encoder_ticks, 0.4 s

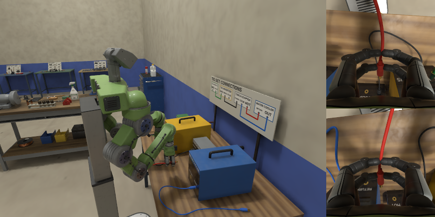R joints -25 -52 70 99 107 163 58, 300 -96 119, 0 0 -100, 28 96 0, 0, tips 19 -8 129, 18 7 130, -18 12 129, -18 -14 129. L joints -21 -58 84 88 62 -150 -18, 321 103 125, 0 0 -100, 19 98 0, 0, tips 19 8 129, 18 -6 130, -18 -13 129, -18 13 129. Torso joints 746. Base. Camera -141 -973 877, 39 85 -35, 90 -43 -2
1762,1456,2850,3177,3262,3900,2709,0,19,-8,129,18,7,130,-18,12,129,-18,-14,129,1806,1389,2999,3050,2754,339,1846,0,19,8,129,18,-6,130,-18,-13,129,-18,13,129,746,0,0,2048

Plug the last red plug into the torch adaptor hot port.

1761,1456,2851,3176,3261,3901,2709,0,18,11,115,18,-22,106,-18,-14,109,-18,14,109,1807,1389,2999,3051,2754,339,1845,0,19,-11,115,18,23,105,-18,15,108,-18,-14,109,746,-5,-25,2042
